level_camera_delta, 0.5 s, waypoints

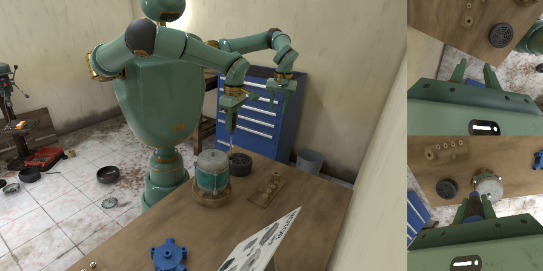R 103 368 765, 0 100 0, -55 0 -83, 29. L 313 365 932, 0 100 0, -91 0 41, 40. Base. Camera 676, 1 47 88, 100 -1 0

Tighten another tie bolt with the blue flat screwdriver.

R507504502501637500490 L500500500 B500500500
